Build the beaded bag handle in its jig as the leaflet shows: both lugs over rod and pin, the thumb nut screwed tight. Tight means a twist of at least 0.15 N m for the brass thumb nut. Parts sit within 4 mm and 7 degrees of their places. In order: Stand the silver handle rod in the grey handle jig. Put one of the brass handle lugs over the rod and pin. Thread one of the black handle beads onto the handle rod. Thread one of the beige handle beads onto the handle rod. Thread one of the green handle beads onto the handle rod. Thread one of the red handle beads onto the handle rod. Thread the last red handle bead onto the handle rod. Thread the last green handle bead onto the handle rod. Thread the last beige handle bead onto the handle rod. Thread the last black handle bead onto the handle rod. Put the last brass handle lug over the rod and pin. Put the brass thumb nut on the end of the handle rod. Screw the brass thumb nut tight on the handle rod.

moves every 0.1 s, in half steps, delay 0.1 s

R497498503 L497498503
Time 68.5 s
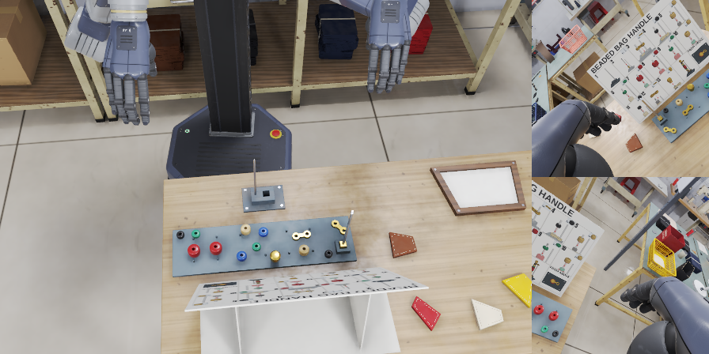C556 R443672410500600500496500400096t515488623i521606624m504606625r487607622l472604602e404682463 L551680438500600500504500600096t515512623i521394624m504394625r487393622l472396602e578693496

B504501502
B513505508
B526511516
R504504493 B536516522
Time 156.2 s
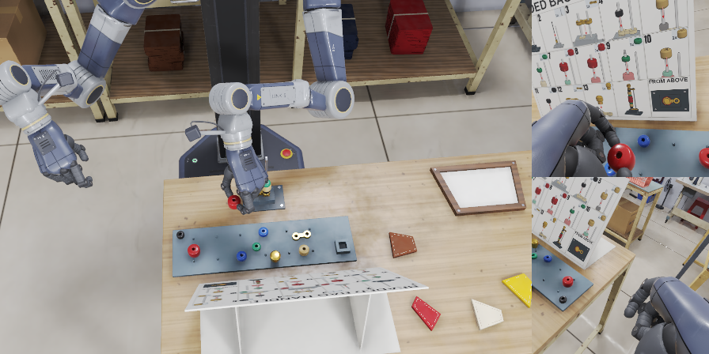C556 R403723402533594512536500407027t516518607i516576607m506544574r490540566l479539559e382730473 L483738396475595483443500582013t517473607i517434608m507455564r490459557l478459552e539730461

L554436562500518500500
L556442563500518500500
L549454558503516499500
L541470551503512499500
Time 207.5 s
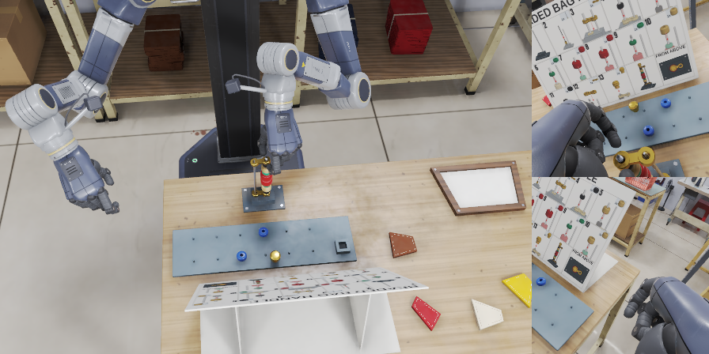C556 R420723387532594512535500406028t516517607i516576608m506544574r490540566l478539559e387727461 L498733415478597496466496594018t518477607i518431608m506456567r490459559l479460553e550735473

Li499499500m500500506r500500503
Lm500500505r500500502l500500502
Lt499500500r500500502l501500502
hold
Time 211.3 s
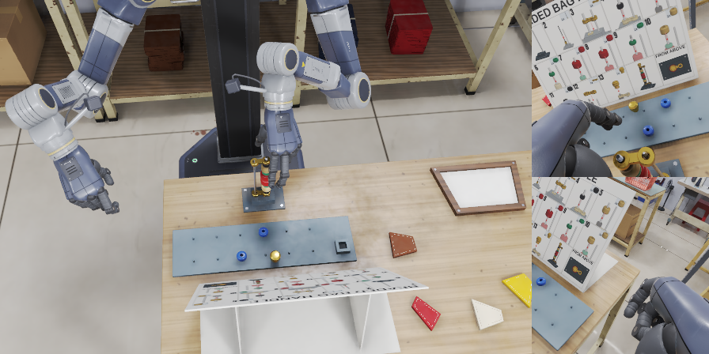C556 R420723387532594512535500406028t516517607i516576608m506544574r490540566l478539559e387727461 L498733415478597496466496594096t515512623i523396625m507394625r490459566l479461560e550735473

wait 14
L522490510
L542484513t500491501i500504500m500505500
L554500492499504497500t500483501i500512500m500513500
L557522461500510494500t500484501m500513500e530500522
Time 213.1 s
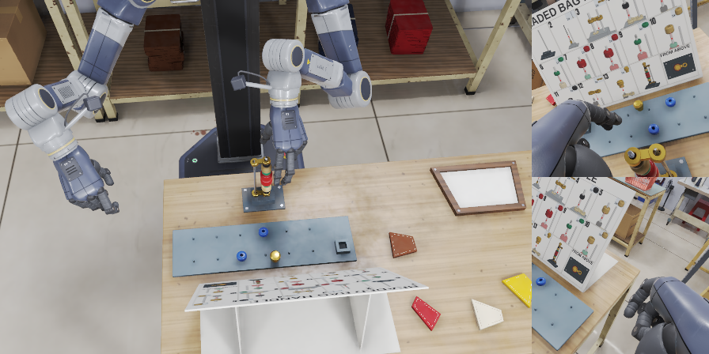C556 R420723387532594512535500406028t516517607i516576608m506544574r490540566l478539559e387727461 L504731416478597496467496594094t515507624i523400626m506397625r490459566l479461560e552736476

L556538440502514490500t500486500i501507498m500512500
L553544430500516489500t500486500i501509499m500512500
L541548423499518487500t500486500i500513500m500512500
L525548420499518487500t500489500i500514500m500512500
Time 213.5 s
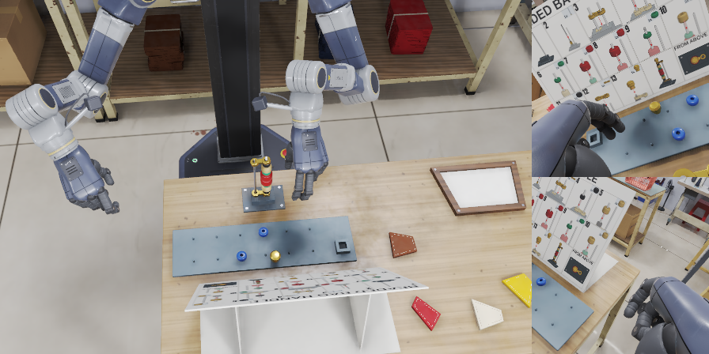C556 R420723387532594512535500406028t516517607i516576608m506544574r490540566l478539559e387727461 L516740403485599499477497597059t515487624i524413625m506414625r490459566l479461560e557735478

L501550417499518487500t500497500i500512500m500512500
L477552417498518489500t500499500i500505500m500505500e498472454
L459550421498516489500t500499500i500504500m500504500
L448544428498514489500t500497500i500501500
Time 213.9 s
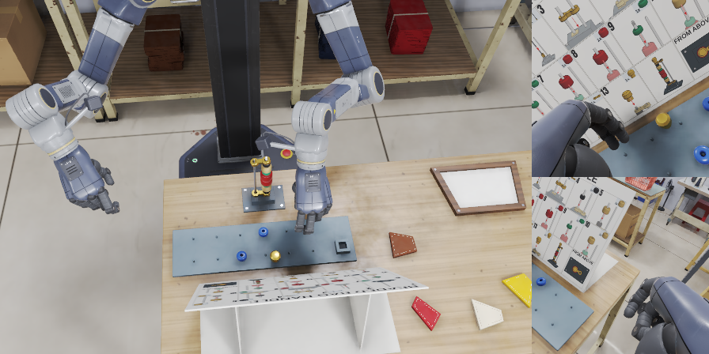C556 R420723387532594512535500406028t516517607i516576608m506544574r490540566l478539559e387726461 L515751385494600501490498600040t515481624i524426625m506426625r490459566l479461560e557729469

L452532444496512492500t500499500
L465520462496510494500t501495499i500502500m500503499
L481508482t501488498i499506500m500506499r500500497l500500498
Lt500497500i500501500m500501500r500501500l501500500
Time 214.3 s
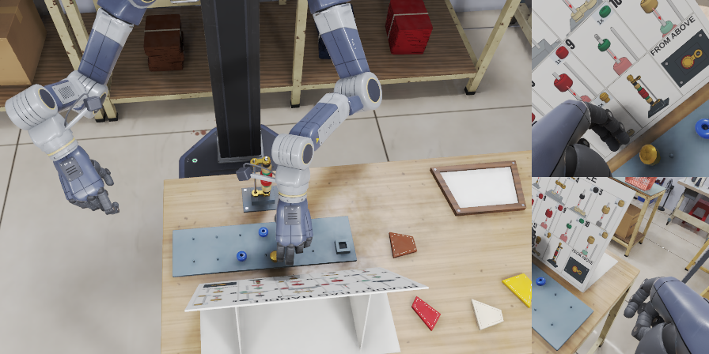C556 R420723387532594512535500406028t516517607i516576608m506544574r490540566l478539559e387727462 L507758374500600500499500600033t515477624i524428625m506429625r490459566l479461559e552726462

L499498502t500504501i500498500m500498501
Lr500500502l500500501
L499502502
L493512502t500502500
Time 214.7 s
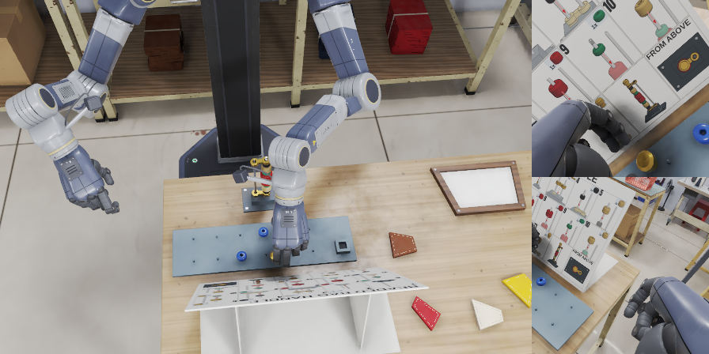C556 R420723387532594512535500406028t516517607i516576608m506544574r490540566l478539559e387727462 L507758373500600500499500600035t515478624i524428625m506428625r490460566l479461559e552726462

L486522503
L486524503501500503500
L490522503
L495518502500500500500
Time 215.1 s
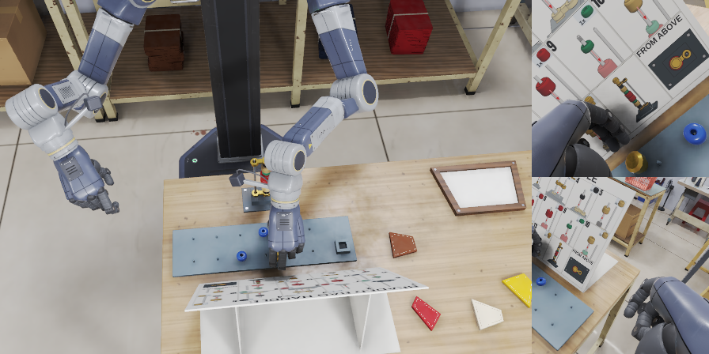C556 R420723387532594512535500406028t516517607i516576608m506544574r490540566l478539559e387727462 L504763374499600500499499600036t515479624i524428625m506428625r490460566l478461559e550727462

L499516502
L501508503
L501502503
hold
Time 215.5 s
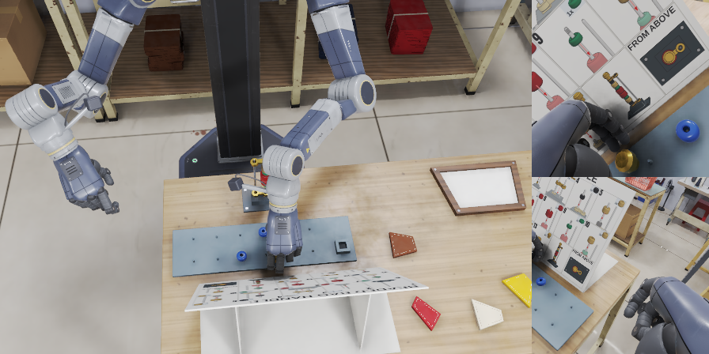C556 R420723387532594512535500406028t516517607i516576608m506544574r490540566l478539559e387727462 L503766374500600500499500600036t515479624i524428625m506428625r490460566l478461559e550728463

Lt500496500i500503500m500504500
Lt500495500i500504500m500505500
Li500504500m500505500
L501500503t500496500i500504500m500505500
Lt500496500i500504500m500505500
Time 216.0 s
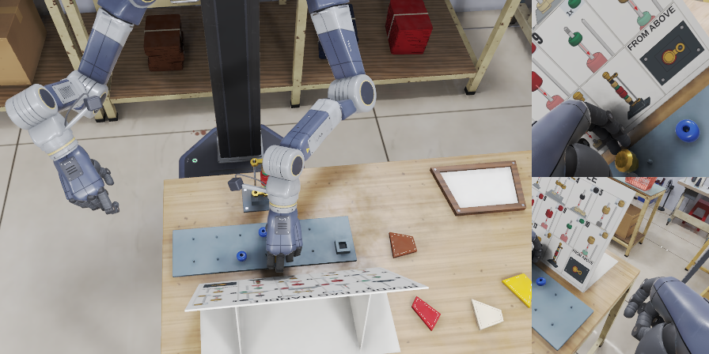C556 R420723387532594512535500406028t516517607i516576608m506544574r490540566l478539559e387727462 L503766374500600500499500600027t515474624i524432625m506433625r490460566l478461559e550728463

Li500504500m500505500
Lt500496500i500504500m500503500
Lt499501500i500504500m500500499
Li500502500m500500499
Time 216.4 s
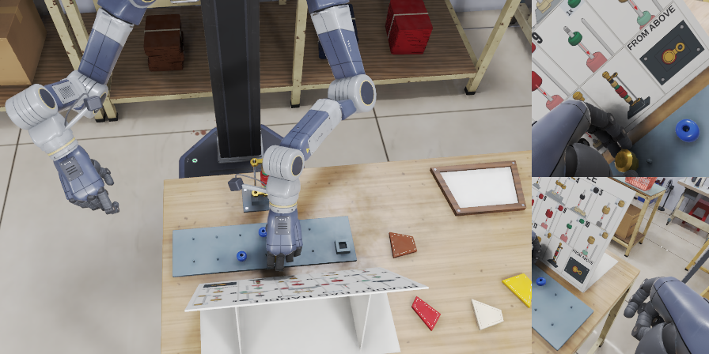C556 R420723387532594512535500406028t516517607i516576608m506544574r490540566l478539559e387727462 L503766374500600500499500600020t516472625i524436625m506436626r490460566l478461559e550728463

Lt500493498m500505498r500500499
Lt501486497i499503499m500507498r500500497l501500497
Lt501488497
Lt501488497i499504498m499507498r500500497
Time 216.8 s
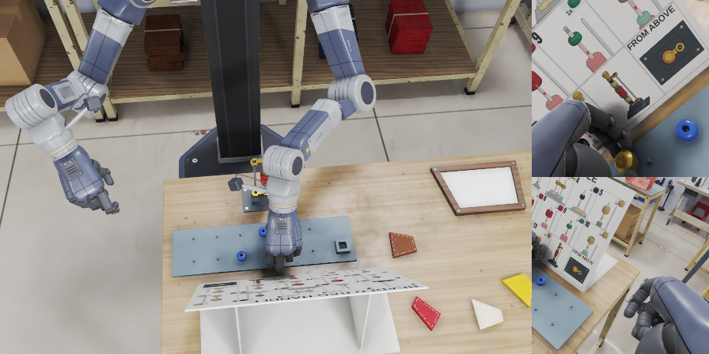C556 R420723387532594512535500406028t516517607i516576608m506544574r490540566l478539559e387727462 L503766374500600500499500600019t515470624i524437625m507437625r490460564l479461558e550728463

L502496501i499505498r500500497l501499497
L501478503
L500456504t501487497m500507497r500500497
L500438517500498500500t501487496r500500497l500500498e511484487
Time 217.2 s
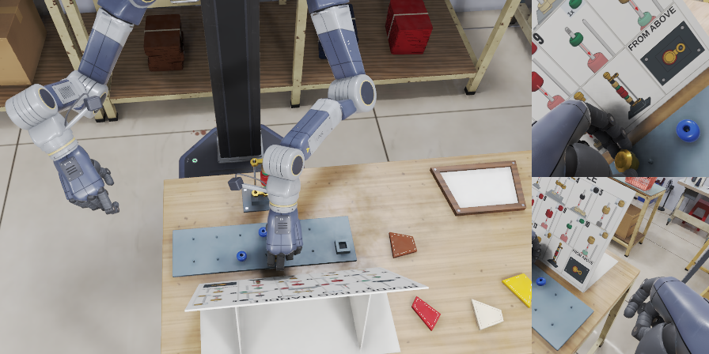C556 R420723387532594512535500406028t516517607i516576608m506544574r490540566l478539559e387727462 L503763374500600500499500600018t515470624i523437625m506438625r490460561l479460555e550727462

L498428529l500500498e514486490
L496422541500496500500t501485496i499506499m500508497r500499497l500500498e511490493
L494418551t501484495i499507498m500509496l500499498e507490492
L493422559500496500500e505490491
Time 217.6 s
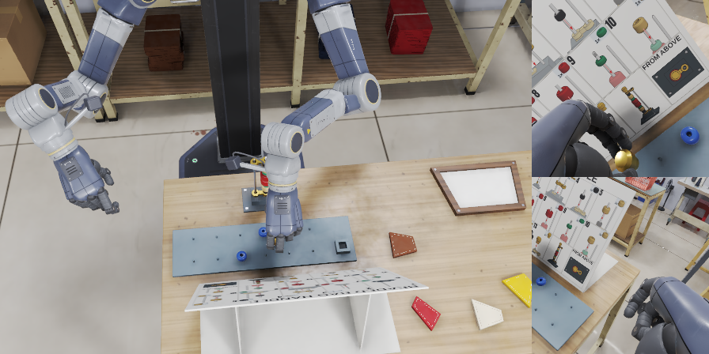C556 R420723387532594512535500406028t516517607i516576608m506544574r490540566l478539559e387727461 L503748380500600500497500600018t516470624i523437625m506437625r490459558l479460552e553725461

L492426563500496500500r499499499e503488491
L492428567502496501500l500499499
L492430574502496501500
L490434579503496499500r500498499
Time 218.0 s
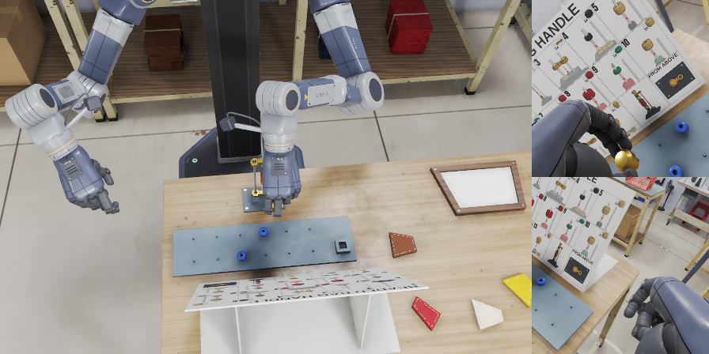C556 R420723387532594512535500406028t516517607i516576608m506544574r490540566l478539559e387727461 L501732394499600500494500600018t516470624i523437625m507438625r490458557l478459551e553723459

L488440579501496498500
L491452571500496500500
L492468561502496501500e502480484
L495490549e517478489
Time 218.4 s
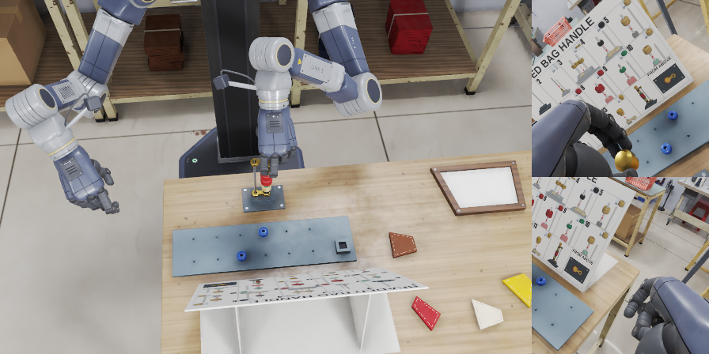C556 R420723387532594512535500406028t516517607i516576608m506544574r490540566l478539559e387727461 L498720410499600499491501600018t516470624i523437625m507438625r490457556l478458550e552720456

L498506535e520488499
L501510522e512498502
hold
hold
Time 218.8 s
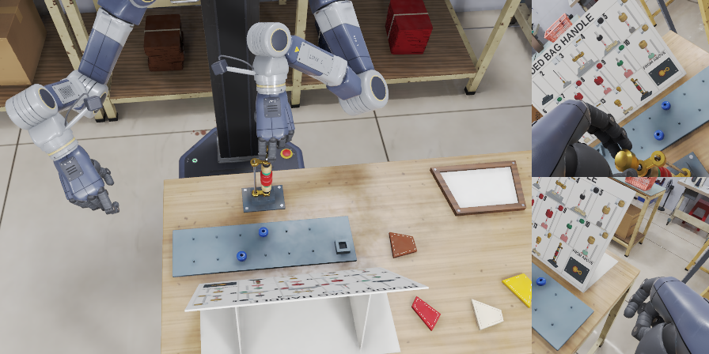C556 R420723387532594512535500406028t516517607i516576608m506544574r490540566l478539559e387727461 L498721416500600500490500599018t516470624i523437625m507438625r490457556l478458550e555719456

hold
L499498502
hold
L501500503
L503504503
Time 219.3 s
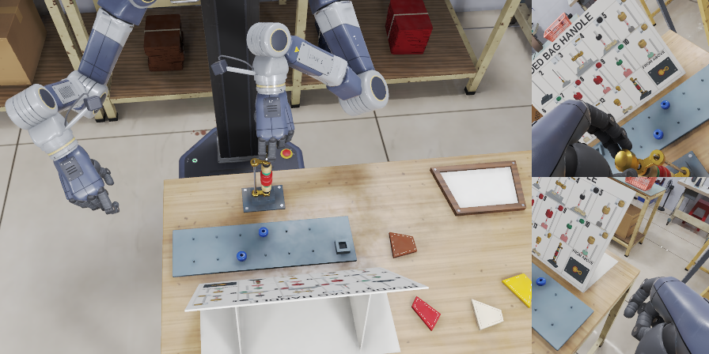C556 R420723387532594512535500406028t516517607i516576608m506544574r490540566l478539559e387727461 L498721416500600500490500599018t516470624i523437625m507438625r490457556l478458550e554719456

L503508503
L501508503
L501508503
L501510503
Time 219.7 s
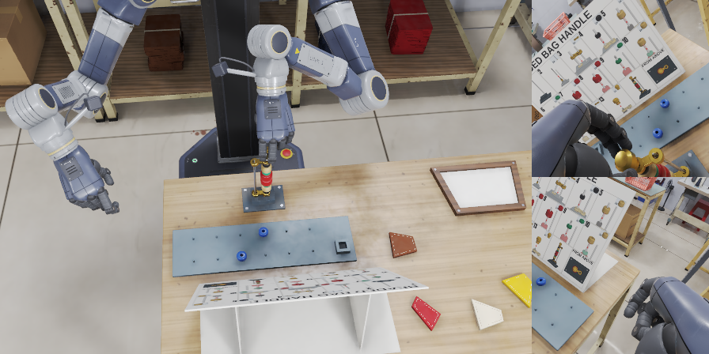C556 R420723387532594512535500406028t516517607i516576608m506544574r490540566l478539559e387727461 L498723416499600500490500600018t516470624i523437625m507438625r490457556l478458550e555720457

L501508503
L500504500
hold
L501500503
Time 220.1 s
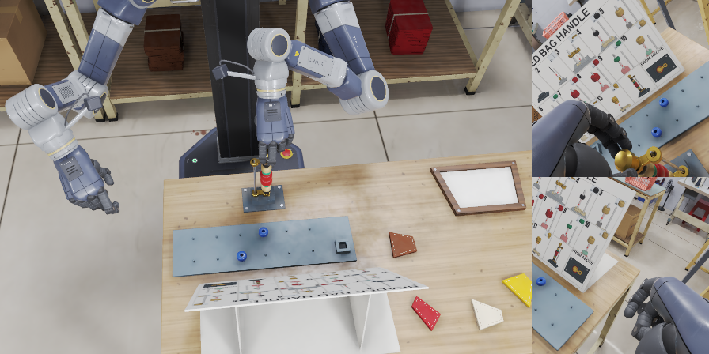C556 R420723387532594512535500406028t516517607i516576608m506544574r490540566l478539559e387727461 L498724416500600500490500599018t516470624i523437625m507438625r490457556l478458550e555721458

L501498503
hold
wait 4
L501500503500546500500
L500500504500592500500t500485495i500506498
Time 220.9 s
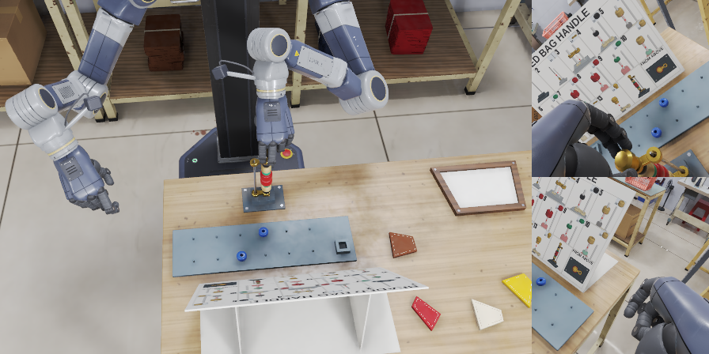C556 R420723387532594512535500406028t516517607i516576608m506544574r490540566l478539559e387727461 L498724416500600501503499600018t516470624i523437625m507438625r490457556l478458550e558721460

L504500506500610500500
L505498504499610502500
L504498501499610502500
L502500501499610502500
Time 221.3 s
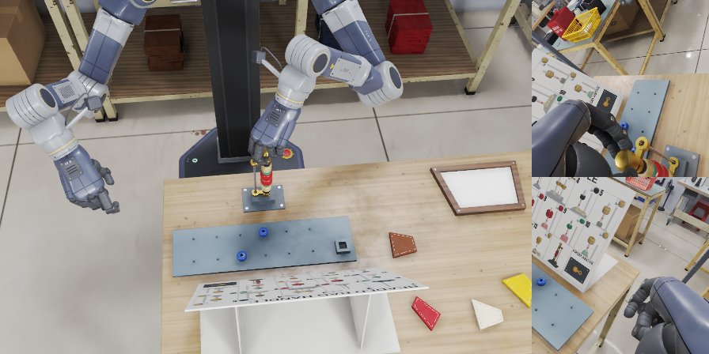C556 R420723387532594512535500406028t516517607i516576608m506544574r490540566l478539559e387727461 L498724416501600500575499566018t516470624i524437625m507438625r490457556l478458550e567722467

L502500501499612502500e510464474
L501500503500612500500
L503500503500610500500
L501498503502612501500e479436437
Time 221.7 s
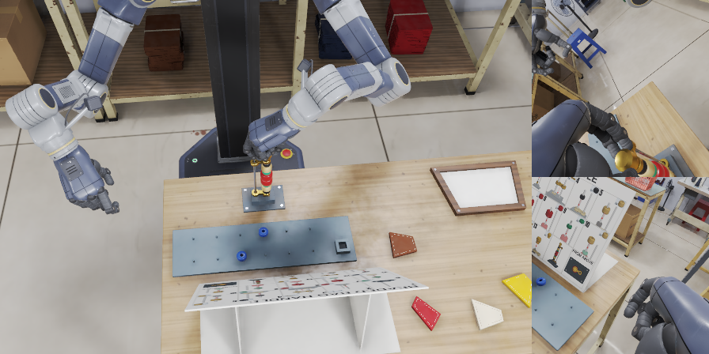C556 R420723387532594512535500406028t516517607i516576608m506544574r490540566l478539559e387727461 L498724416500600500599500489017t516470624i524437625m507438625r490457556l478458550e566713459

L501498503500612500500t499486496e486406433
L504498501500610500500e484384434
L504500501500610500500e469378440
L504500501500602500500t500489497i499504499m499507497e455388449
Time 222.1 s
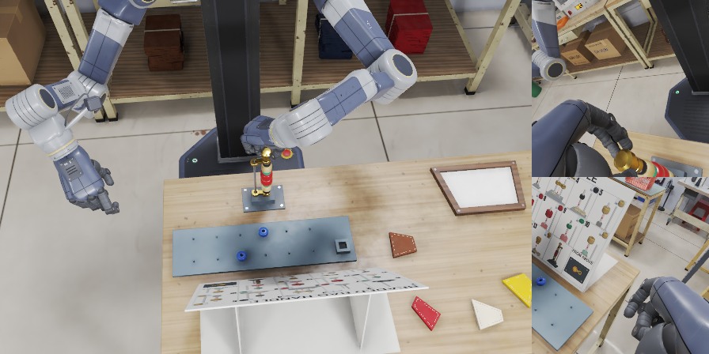C556 R420723387532594512535500406028t516517607i516576608m506544574r490540566l478539559e387727461 L498724416500600500559500419018t515470624i524437625m507437625r490457556l478458550e562690445

L504500501500564500500t500496499i500501500m500502499e466422470
L504500501500524500500t501501500i500499500m500499500
Lt500502500i500498500m501498500
L503500503500492500500t500503500i500497500m500497500
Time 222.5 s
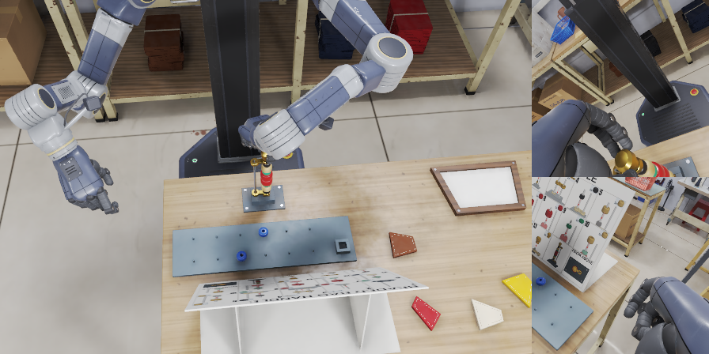C556 R420723387532594512535500406028t516517607i516576608m506544574r490540566l478539559e387727461 L498724416500600500533500406021t515472624i524436625m506435625r490457556l478458550e558680441

L501500503500454500500t500504500i500495500m500496500e536506518
L501500503498412499500t500506500i500494500m500492500r500502504l501502502
L502498505499392502500i500495500m500494500r500501503l500502505e587522553
L500496504499388502500r500502507l500501504
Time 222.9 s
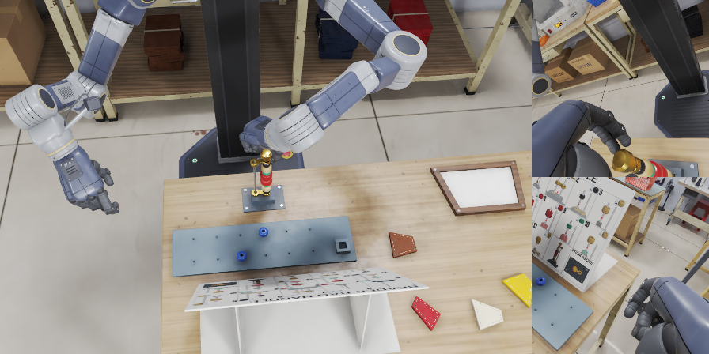C556 R420723387532594512535500406028t516517607i516576608m506544574r490540566l478539559e387727461 L498724416501600500577499436033t515477624i524430625m507428625r490458559l479460553e570683448

L501498503499388502500i499498500r500500504l500501506e578510565
L499498502499390502500r500500504
L499498504499396502500r500500502l501501504e558480557
L499498504499402502500r500500502
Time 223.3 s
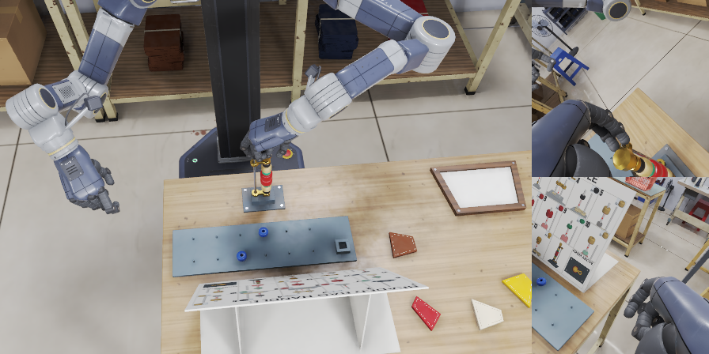C556 R420723387532594512535500406028t516517607i516576608m506544574r490540566l478539559e387727461 L499724416501600501599499511036t515478624i523428625m506428625r490459564l478461559e585682462

L499498502499412502500
L497498501499420502500r500501501
L497498501499424502500r500501501e503432503
L499498504500426500500
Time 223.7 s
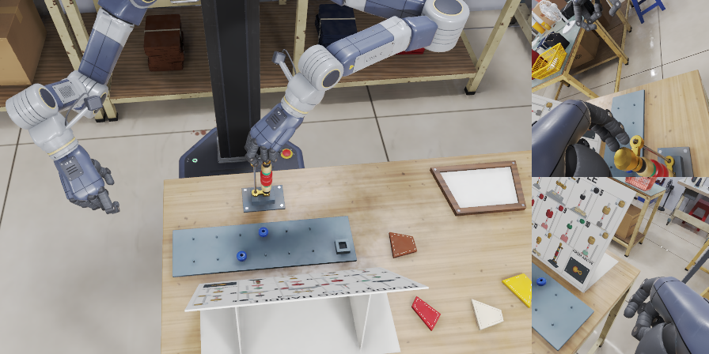C556 R420723387532594512535500406028t516517607i516576608m506544574r490540566l478539559e387727461 L498724416500600500574500567036t515478624i523428625m506428625r490460565l479461560e589671466

L499498504500424500500
L497498501500420500500
L499500502499412502500
L499498502498404499500e426486430
